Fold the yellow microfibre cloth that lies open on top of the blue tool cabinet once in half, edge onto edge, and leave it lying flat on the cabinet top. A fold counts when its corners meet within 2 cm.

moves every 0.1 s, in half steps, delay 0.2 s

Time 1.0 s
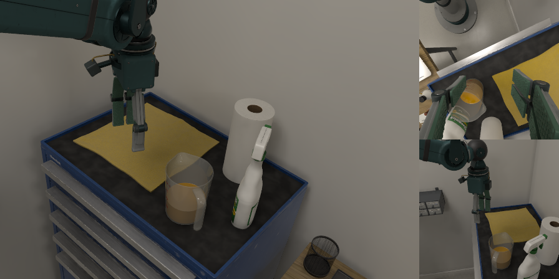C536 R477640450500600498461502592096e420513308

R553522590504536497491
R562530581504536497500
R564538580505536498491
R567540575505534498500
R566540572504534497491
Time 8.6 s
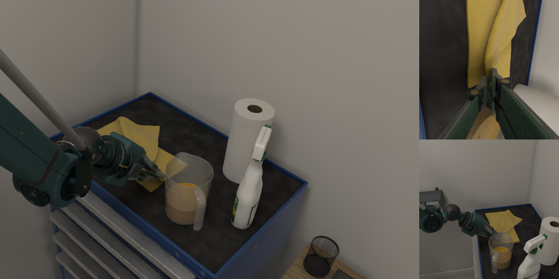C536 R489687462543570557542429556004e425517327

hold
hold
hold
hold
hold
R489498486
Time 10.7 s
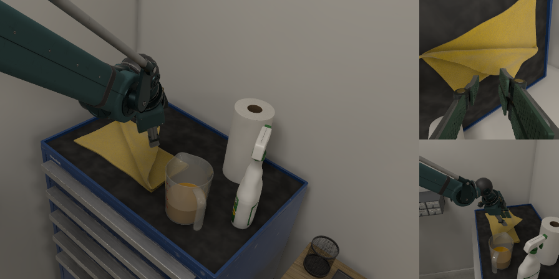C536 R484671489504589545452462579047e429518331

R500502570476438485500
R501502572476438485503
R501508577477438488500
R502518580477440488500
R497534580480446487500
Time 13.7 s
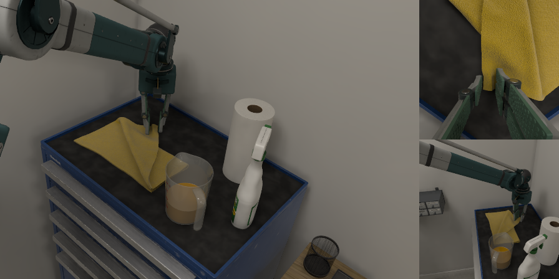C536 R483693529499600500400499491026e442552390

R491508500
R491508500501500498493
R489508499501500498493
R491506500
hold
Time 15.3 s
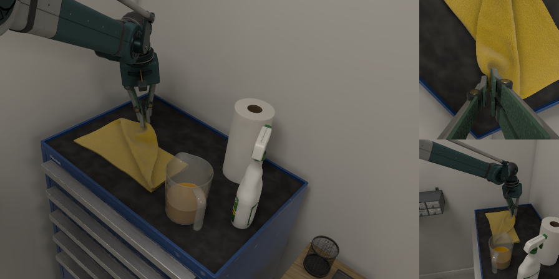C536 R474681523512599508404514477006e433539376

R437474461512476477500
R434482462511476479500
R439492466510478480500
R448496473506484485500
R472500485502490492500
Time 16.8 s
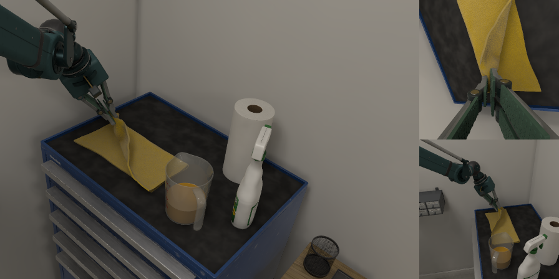C536 R451672508534589531424545453004e417523350

R440516472514478478500
R441522474513476480500
R441530479510474480500
R449536485508476480500
R459540492506482483500
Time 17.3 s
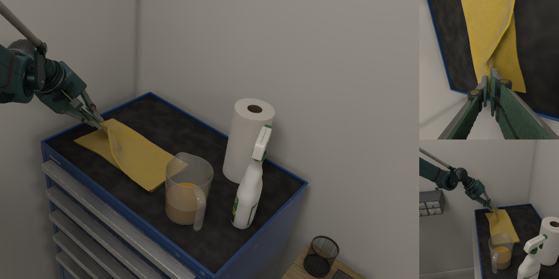C536 R440676503540580545440560447004e412521345

R470540498505488491500
R480536503501492498500
R488530505498498499518
R494518504497500501500
hold
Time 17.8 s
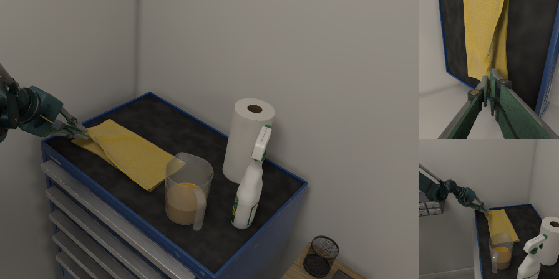C536 R429686501543570557457571444004e408524351

hold
hold
hold
hold
hold
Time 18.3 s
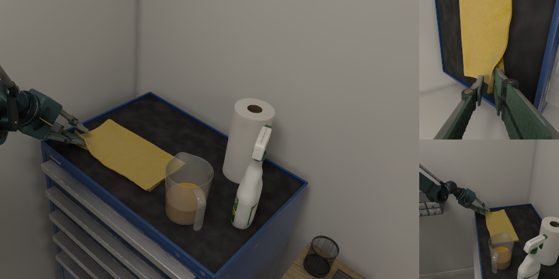C536 R429689501543571556457571444022e407525353

R488498485
R477496470500500500503
R472484463
R477472466500500500515
R488456462499500502500
R503448459496500503530
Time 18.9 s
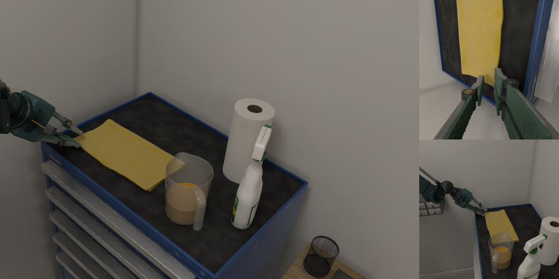C536 R425687496543571556457571444022e406523348

R522450453493500505500
R537454449492500507540
R544454446492500507540
R543454443493500505538
R545454442491500504500
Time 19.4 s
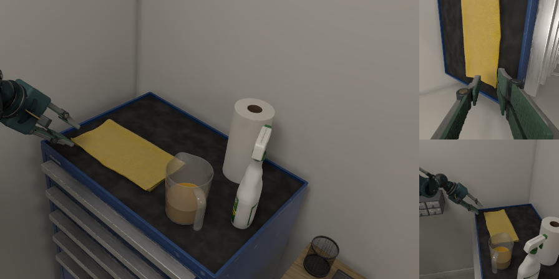C536 R427674484540575552454566440047e410516327

R548452441490500506519
R548452441490502506500
R547450439490502506523
R547450439490500506500
R549452440491500504516
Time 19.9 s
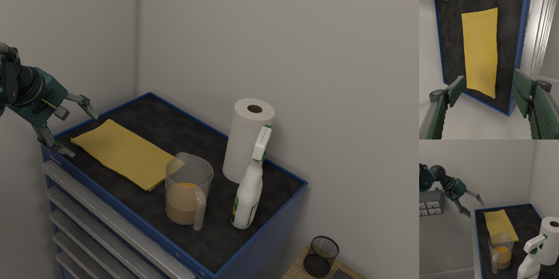C536 R439660468533583545450556434102e413512302

R541460451494502504500
R531470462495502502500
R517484480496502500500
hold
hold
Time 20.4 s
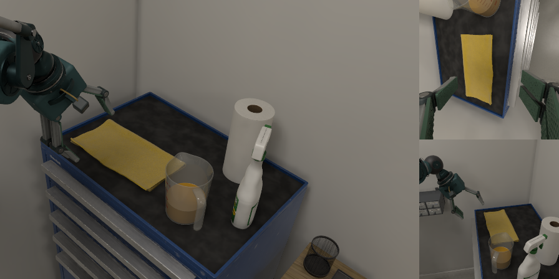C536 R451648453528588538447547430130e412512282

hold
hold
hold
hold
hold
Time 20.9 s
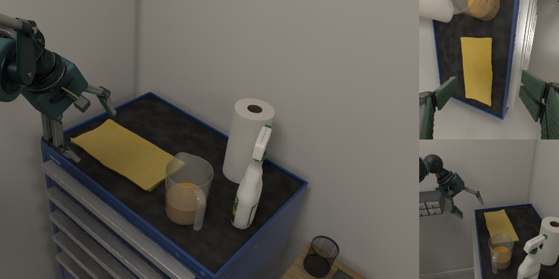C536 R451648452528588537446547430130e412512282

hold
hold
hold
hold
hold
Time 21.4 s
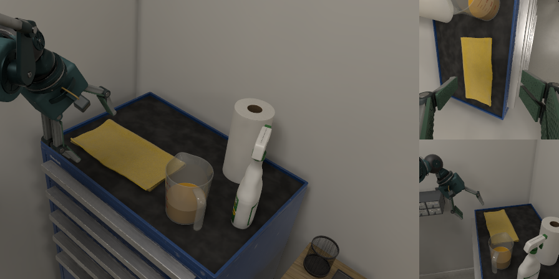C536 R451648452529588537446547430130e412512282

hold
hold
hold
hold
hold
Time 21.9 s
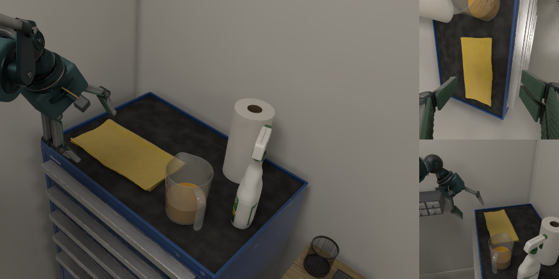C536 R451648452529588537446547430130e412512282

done
